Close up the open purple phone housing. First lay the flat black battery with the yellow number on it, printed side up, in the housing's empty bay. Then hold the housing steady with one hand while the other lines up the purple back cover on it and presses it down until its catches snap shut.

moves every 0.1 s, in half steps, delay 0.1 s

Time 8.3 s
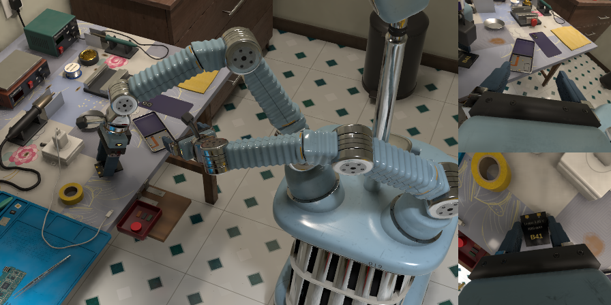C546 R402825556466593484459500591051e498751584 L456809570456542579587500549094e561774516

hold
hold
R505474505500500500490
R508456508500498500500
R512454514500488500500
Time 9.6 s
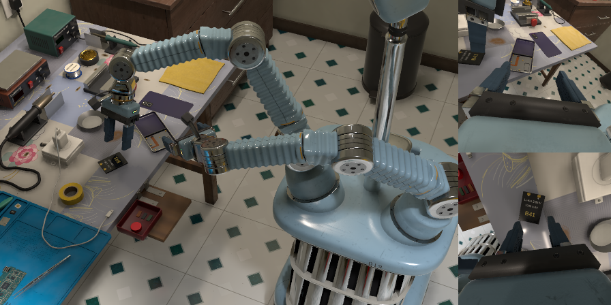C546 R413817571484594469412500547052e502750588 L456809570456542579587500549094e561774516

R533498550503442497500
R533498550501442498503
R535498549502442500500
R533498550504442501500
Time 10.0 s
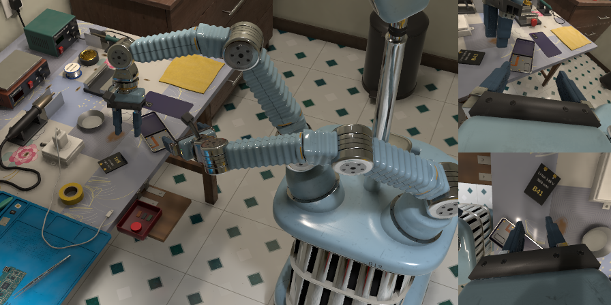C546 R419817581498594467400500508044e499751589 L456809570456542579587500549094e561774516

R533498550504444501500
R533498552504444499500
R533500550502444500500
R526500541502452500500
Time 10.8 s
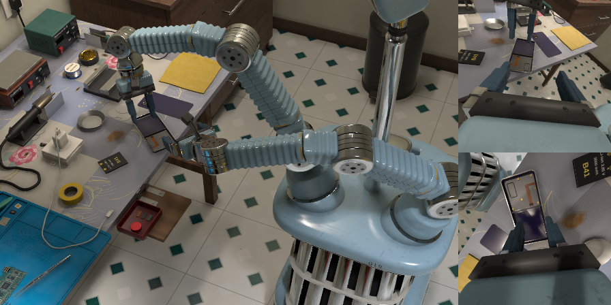C546 R427818595513595473410500457044e496753589 L456809570456542579587500549094e561774516

R490494478498528500507
R483492463498544500500
R477490454496556499505
R472490445496566501500
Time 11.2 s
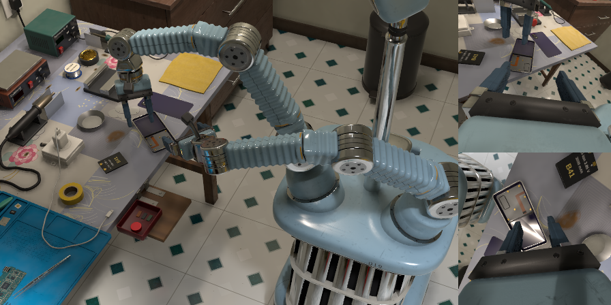C546 R423817588506595469401500483056e498752589 L456809570456542579587500549094e561774516

R470490443496570501506
R472490443496570501500
R470490443494572501505
R470488445495572503500
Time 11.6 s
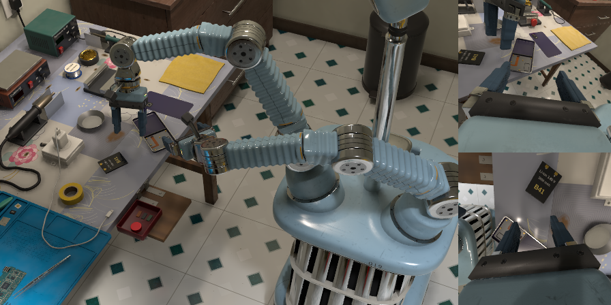C546 R417816576490594468405501532067e503750589 L456809570456542579587500549094e561774516

R471488447497570505505
R473490449497568505500
R474490453497564503500
R481490465497550503500
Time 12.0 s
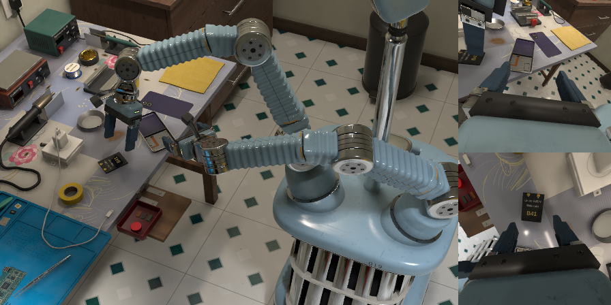C546 R411815566474593475431500572072e506749589 L456809570456542579587500549094e561774516

R488492476499534502500
R495494487500520502500
R497496495500510500505
R500496498
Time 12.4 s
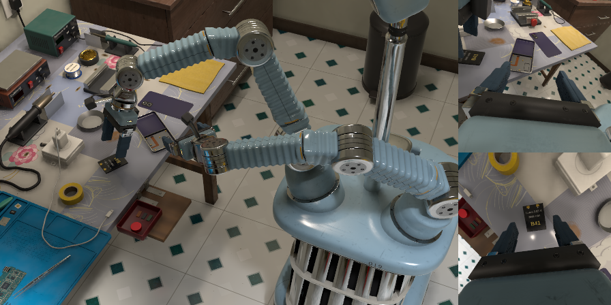C546 R409814563469593479444500583072e506749588 L456809570456542579587500549094e561774516

hold
R502496500500500502497
hold
hold
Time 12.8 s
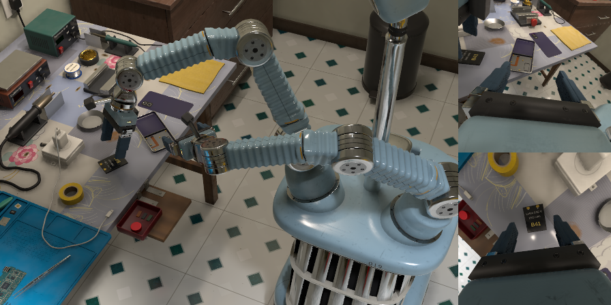C546 R409814562468593479445500583074e506749588 L456809570456542579587500549094e561774516

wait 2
R495510495
R485524489500500500495
R482538486
R485538489500500500495
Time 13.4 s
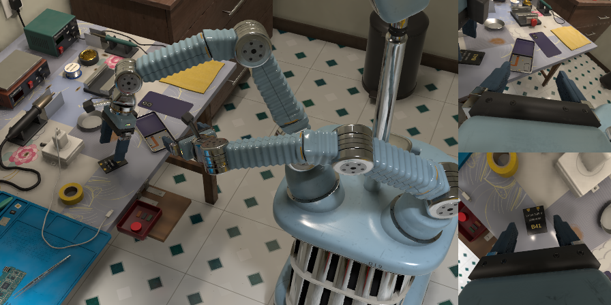C546 R407818561469593479444500583069e502750587 L456809570456542579587500549094e561774516

R492532494
R498524499
hold
R502502501
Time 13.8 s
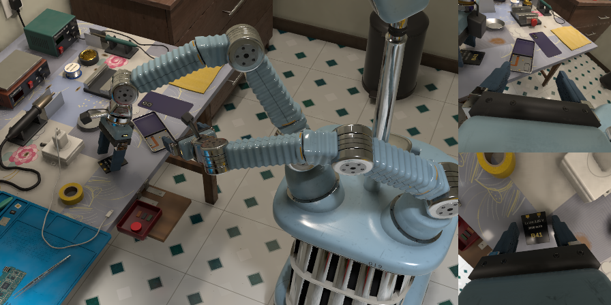C546 R405824560469593480444500583068e500751586 L456809570456542579587500549094e561774516

hold
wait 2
R502498500
R502502500
R502508500
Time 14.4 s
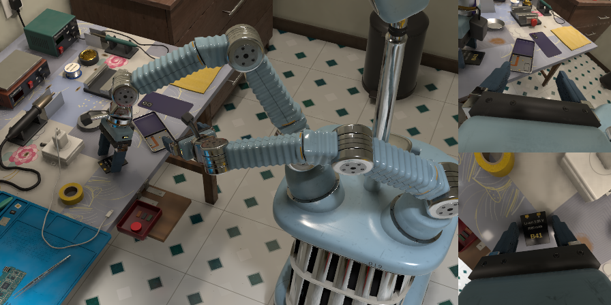C546 R405825560469593479444500583068e500751586 L456809570456542579587500549094e561774516

R500510502
R502496501
hold
hold
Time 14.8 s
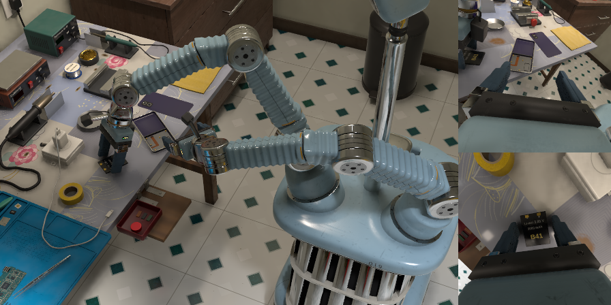C546 R405826560469593479444500583068e500751586 L456809570456542579587500549094e561774516

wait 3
R500496500
R500496500500498500476
hold
hold
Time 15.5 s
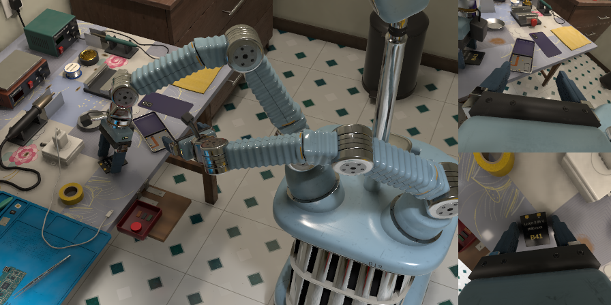C546 R405826559469593479444500583053e500751586 L456809570456542579587500549094e561774516

hold
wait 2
R505476503
R506458507500498500490
R512454514500486500500
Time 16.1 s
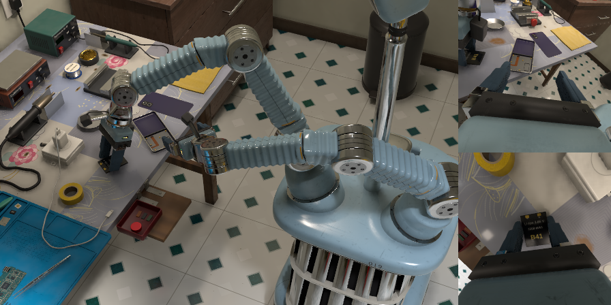C546 R405823560469593479444500583051e501750586 L456809570456542579587500549094e561774516

R515466519500472500500
R522476532501458498500
R528482540501448498500
R532488548501444498500
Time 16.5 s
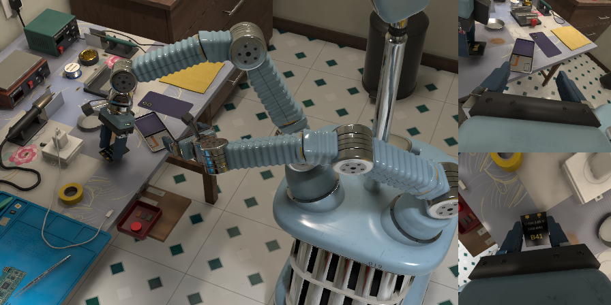C546 R408817565475593474427500569051e502750588 L456809570456542579587500549094e561774516

R535494549501442498500
R533496550504442499500
R533498550504440499500
R533496552504442499500
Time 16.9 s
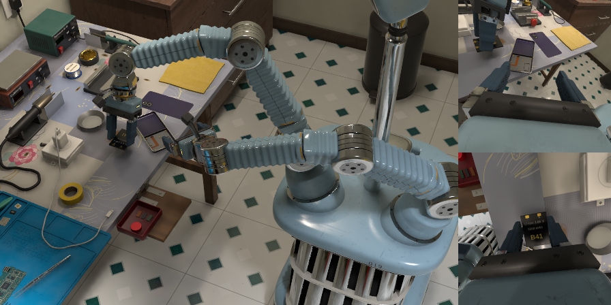C546 R414817573486594468408500539051e501750588 L456809570456542579587500549094e561774516

R535498551504442499500
R535498551504442499500
R533500552504442499500
R532498554504442499500
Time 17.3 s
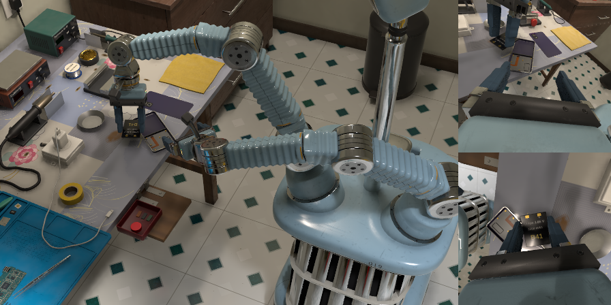C546 R421817585502595468400500494051e498752589 L456809570456542579587500549094e561774516

R531500552504444501500
R528500547504450501500
R523500538502460501500
R520498530502476500500
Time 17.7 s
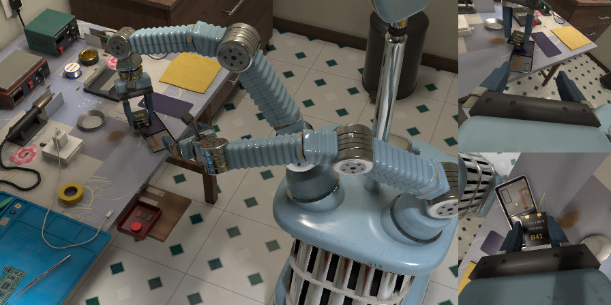C546 R426817594512595473409500458051e497753589 L456809570456542579587500549094e561774516

R516498523502488500500
R510498516
R506498509
hold
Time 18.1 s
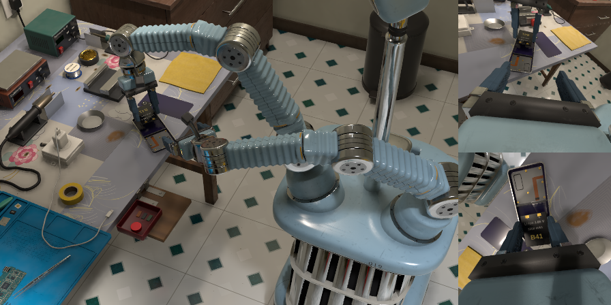C546 R429818599515596475413500451051e497753590 L456809570456542579587500549094e561774516

R502496501
hold
hold
R510508489
R514518480
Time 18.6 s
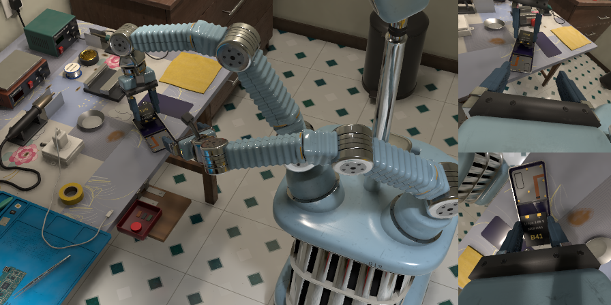C546 R429819598515596475413500451051e497753590 L456809570456542579587500549094e561774516

R514522480
R508520490498500500514
R505512497498500500509
hold
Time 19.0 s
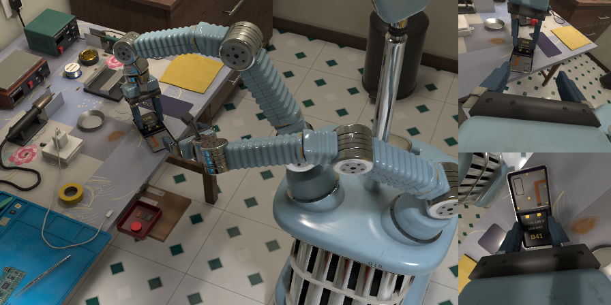C546 R431823596515596474413500451060e499752590 L456809570456542579587500549094e561774516

hold
R500496500
hold
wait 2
R502478501
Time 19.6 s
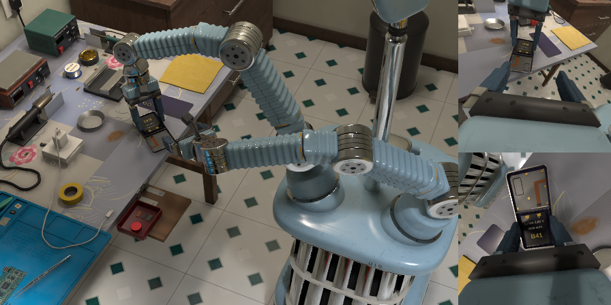C546 R431823595515596474413500451060e499752590 L456809570456542579587500549094e561774516

R505460505502498501505
R509456512503490505500
R511466522507478511514
R518474541510466516500
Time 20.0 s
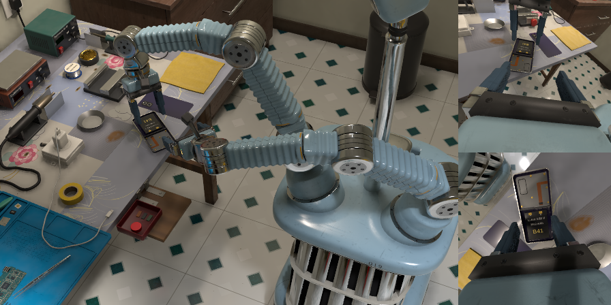C546 R432816598513597478417498445076e502751590 L456809570456542579587500549094e561774516

R526480557515458519514
R533488570517452519500
R534494572519450518500
R530496565518454514500
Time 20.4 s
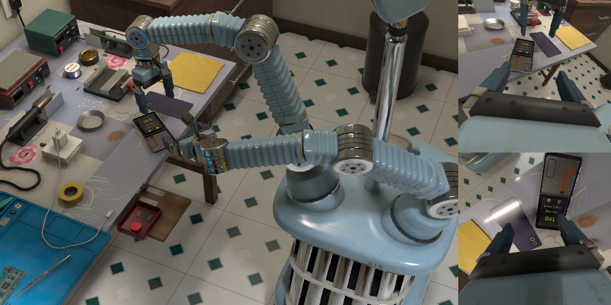C546 R437814611505599491439496421090e511748592 L456809570456542579587500548094e561774516

R525496552515464511500
R519498537512476505500
R514496525507488504500
R510498514
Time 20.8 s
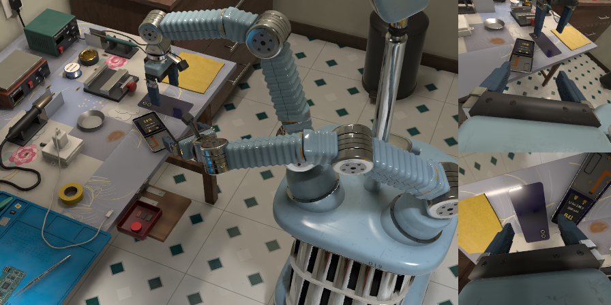C546 R441814619500600500456500410090e517746593 L456809570456542579587500549094e561774516

R506496507
R503496503500500500500
hold
hold
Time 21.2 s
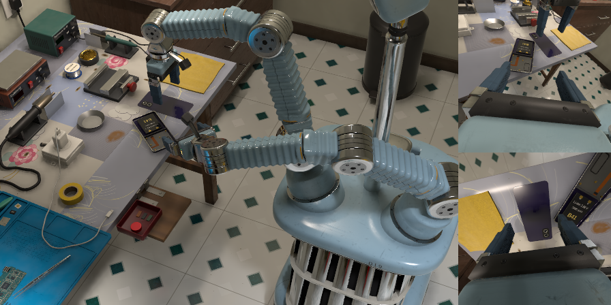C546 R442814620500600500456500410090e517746594 L456809570456542579587500549094e561774516

hold
R511512493
R520528489500500500503
R524540488
R520544491500500500494
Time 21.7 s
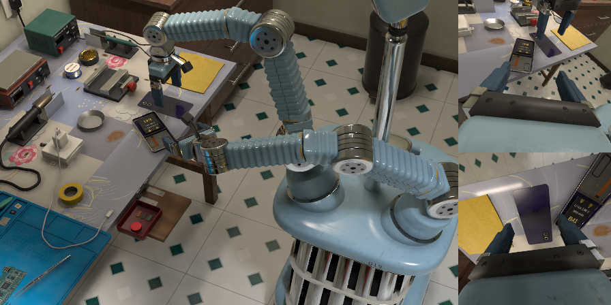C546 R444818618500600500456500410093e520746594 L456809570456542579587500549094e561774516

R513538495
R507526496
R504510499
hold
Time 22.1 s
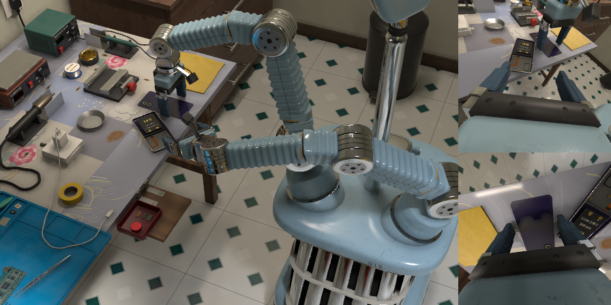C546 R446826617500600500456500410087e520746594 L456809570456542579587500549094e561774516

hold
hold
R502500500
R502504500
R502508501
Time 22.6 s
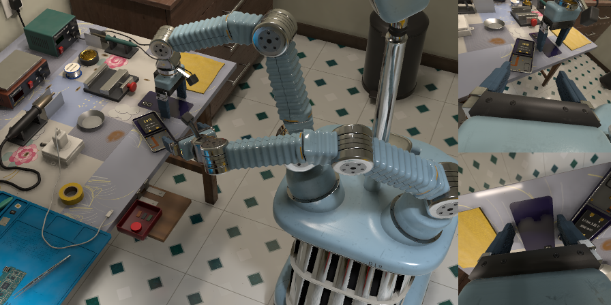C546 R446827617500600500456500410087e520746594 L456809570456542579587500549094e561774516

R502510501
R502496500
hold
hold
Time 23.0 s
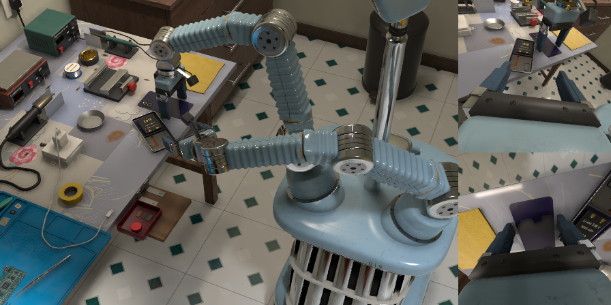C546 R446827617500600500456500410087e520746594 L456809570456542579587500549094e561774516

R502496501
hold
hold
R502498501500500500481
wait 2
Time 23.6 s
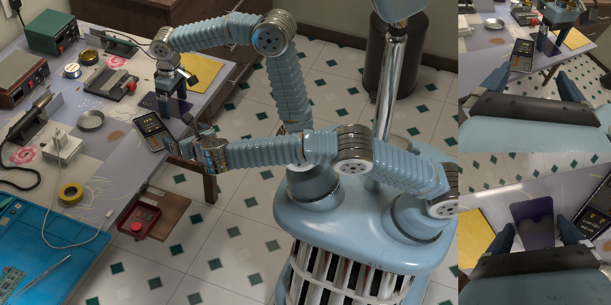C546 R446827617500600500456500410086e520746594 L456809570456542579587500549094e561774516

hold
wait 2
R500478500500498500490
R500460500500494500500
R500460500500482500500
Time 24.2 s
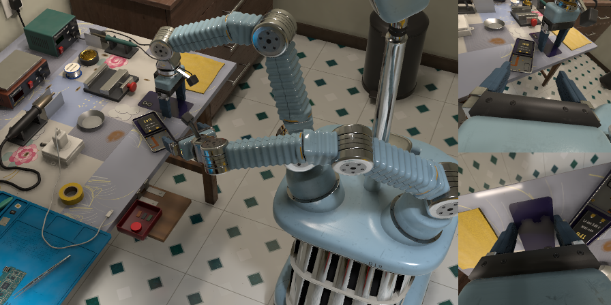C546 R446825617500600500457500410075e521746594 L456809570456542579587500549094e561774516

R500476500500468500500
R497484497500456500500
R496482493500446500500
R492484492500442500500
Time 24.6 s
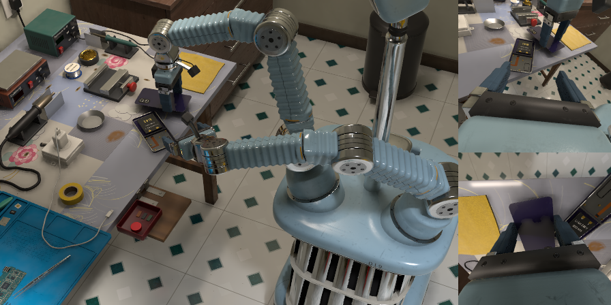C546 R445820616500600500479500402075e521746595 L456809570456542579587500549094e561774516

R489488490500440500500
R489492490500440500500
R489492488500440500500
R489494488500440500500
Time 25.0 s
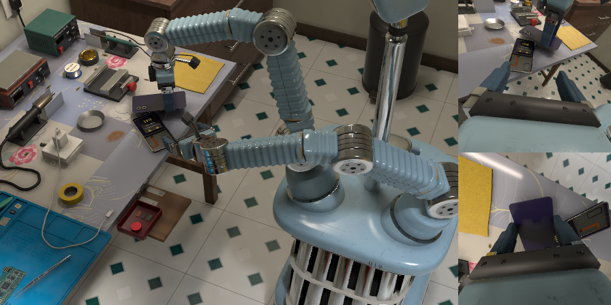C546 R443818614500600500522500402075e520746596 L456809570456542579587500549094e561774516

R489498488500440500500
R487498489498440500500
R487496489498440500500
R489496488500442502500
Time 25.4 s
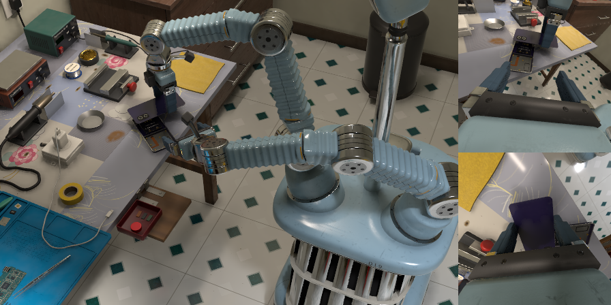C546 R440818612501600500556500417075e518747596 L456809570456542579587500549094e561774516

R489496488500440502500
R489496488500440500500
R487498489500442500500
R487498489500442500500
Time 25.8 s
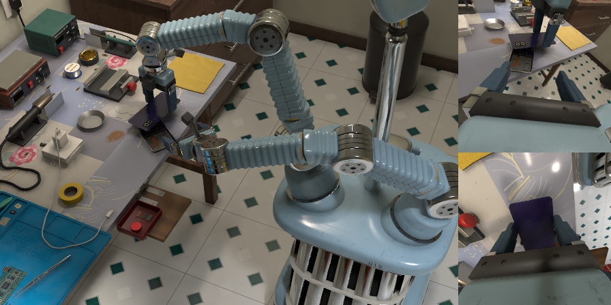C546 R437818610500600500585500447075e516747597 L456809570456542579587500549094e561774516

R489496488500440502500
R489496488500440500500
R489496488500440500500 L500498500
R487498489500440500500 L484506502
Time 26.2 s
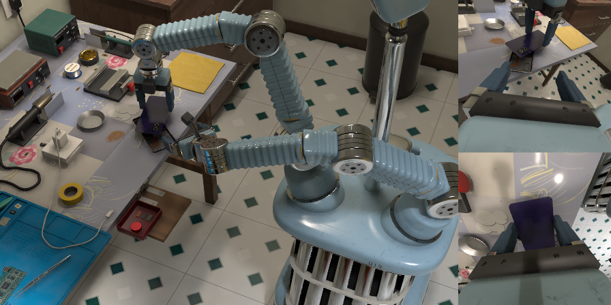C546 R434818607501600500600499492075e513748596 L456809570456542579587500549094e561774516

R487500489499442502500 L466516504500500500497
R489502488498444500500 L449528508
R491502490500446500500 L443534512500500502497
R492502492500456500500 L452538522
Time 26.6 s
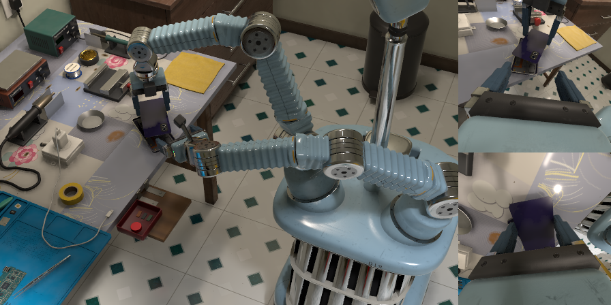C546 R432819604500600500595500532075e510749595 L448813571457543579588500548090e552786520

R490502492500470500500 L468534530500498502500
R487508487500484500500 L482524529
R486512483 L491514521
R489510488 L497504511
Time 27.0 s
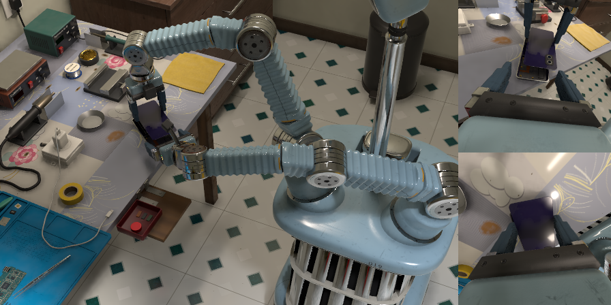C546 R429821602501600500587499550075e507749593 L442820576456542579587500549090e548795525

R495504495 L499500506
hold
hold
hold
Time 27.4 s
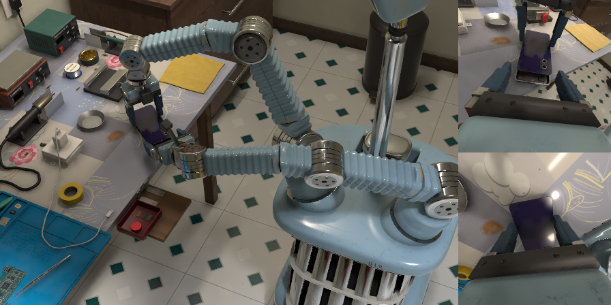C546 R427822601501600500587500550075e506749592 L441821577456542579587500549090e547796525

R508498490 L502502501500500500503
R512502483 L501506504500500500495
R514506480 L501508506
R511508485 L501506504
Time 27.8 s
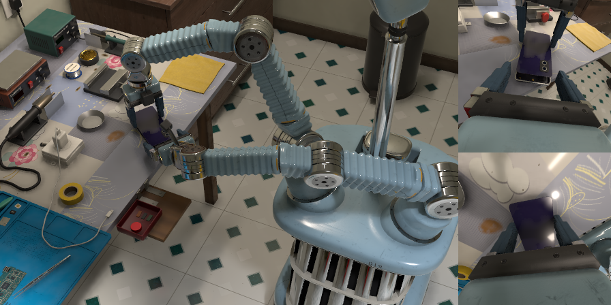C546 R429823599500600500587500549075e508749593 L441822577456542579587500549085e547796526

R506504492 L502504501
hold
R504496499
L504496501500500500488
